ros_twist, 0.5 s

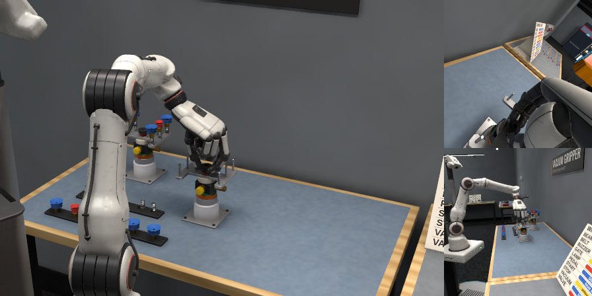R 544 259 167, 1 0 -100, 54 -84 0, 20, tips 19 44 177, 33 87 178, 9 83 178, -14 61 79, -31 59 72. Camera -455 -955 917, 60 69 -41, 76 -65 1

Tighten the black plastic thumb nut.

twist: {linear: {x: 0.000, y: 0.002, z: -0.002}, angular: {x: 0.01, y: -0.01, z: -1.22}}
gripper: {position: 0.005}
thumb: {thumb_x: 0.000, thumb_y: 0.000, thumb_z: 0.000}
index: {index_x: 0.000, index_y: 0.000, index_z: 0.000}
middle: {middle_x: 0.000, middle_y: 0.000, middle_z: 0.000}
ring: {ring_x: 0.000, ring_y: 0.000, ring_z: 0.000}
little: {little_x: 0.000, little_y: 0.000, little_z: 0.000}
